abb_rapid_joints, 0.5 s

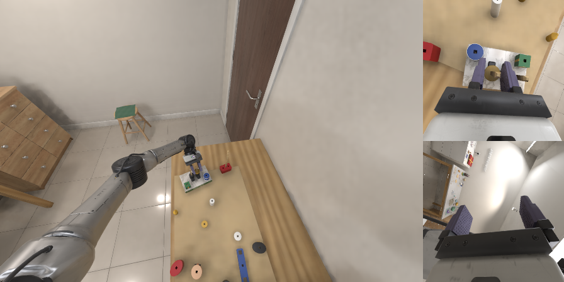R joints 139 6 9 103 143 -54 102, -157 -241 988, -85 49 -20, -41 -35 84, 94. L joints 54 31 -71 45 -71 91 -124, 535 269 100, -44 -56 -70, -78 62 0, 31. Torso joints 489. Base. Head 25 51. Camera 229 32 833, 57 27 -78, 43 -90 0
T_ROB_R: MoveAbsJ [138.8,6.5,8.8,102.7,143.4,-53.6,102.2], vmax, fine, tool0;
T_ROB_R: g_MoveTo 94.0;
T_ROB_L: MoveAbsJ [53.7,31.2,-71.4,44.8,-71.2,90.9,-123.8], vmax, fine, tool0;
T_ROB_L: g_MoveTo 30.7;
Set_torso [489.0];
Set_base [0.0,0.0,0.0];
Set_head [25.3,51.1];

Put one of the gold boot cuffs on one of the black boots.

T_ROB_L: MoveAbsJ [53.4,30.2,-71.6,42.8,-71.6,90.5,-125.1], vmax, fine, tool0;
T_ROB_L: g_MoveTo 26.0;
Set_base [-0.1,-0.1,0.0];
